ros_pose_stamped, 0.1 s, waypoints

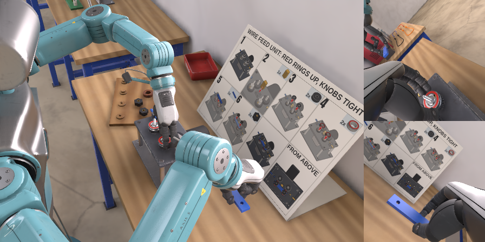R 546 -368 191, 0 6 -100, 100 5 0, 6, tips 15 33 124, 16 62 125, 7 45 63. L 491 -85 129, 0 0 -100, 3 100 0, 34, tips 16 -22 125, 24 -71 125, 7 -70 125. Base. Camera 263 -729 773, 30 70 -65, 93 -38 2
right_pose: {position: {x: 0.5457, y: -0.3684, z: 0.1911}, orientation: {x: -0.688, y: -0.725, z: -0.020, w: 0.019}}
right_gripper: {position: 0.0056}
right_thumb: {thumb_x: 0.0153, thumb_y: 0.0327, thumb_z: 0.1241}
right_index: {index_x: 0.0157, index_y: 0.0619, index_z: 0.1250}
right_middle: {middle_x: 0.0066, middle_y: 0.0448, middle_z: 0.0629}
left_pose: {position: {x: 0.4912, y: -0.0854, z: 0.1289}, orientation: {x: 0.015, y: 1.000, z: -0.001, w: 0.002}}
left_gripper: {position: 0.0338}
left_thumb: {thumb_x: 0.0156, thumb_y: -0.0217, thumb_z: 0.1245}
left_index: {index_x: 0.0241, index_y: -0.0706, index_z: 0.1255}
left_middle: {middle_x: 0.0069, middle_y: -0.0704, middle_z: 0.1252}
base: {forward: 0.0000, left: 0.0000, turn_left: 0.000}

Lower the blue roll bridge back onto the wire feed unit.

right_pose: {position: {x: 0.5454, y: -0.3684, z: 0.1916}, orientation: {x: -0.688, y: -0.725, z: -0.021, w: 0.022}}
right_gripper: {position: 0.0000}
right_thumb: {thumb_x: 0.0174, thumb_y: 0.0510, thumb_z: 0.1182}
right_index: {index_x: 0.0184, index_y: 0.0449, index_z: 0.1190}
right_middle: {middle_x: 0.0066, middle_y: 0.0449, middle_z: 0.0629}
left_pose: {position: {x: 0.4912, y: -0.0854, z: 0.1589}, orientation: {x: 0.012, y: 1.000, z: 0.000, w: 0.001}}
left_gripper: {position: 0.0430}
left_thumb: {thumb_x: 0.0156, thumb_y: -0.0171, thumb_z: 0.1245}
left_index: {index_x: 0.0240, index_y: -0.0753, index_z: 0.1255}
left_middle: {middle_x: 0.0069, middle_y: -0.0754, middle_z: 0.1252}
base: {forward: -0.0003, left: 0.0002, turn_left: 0.000}
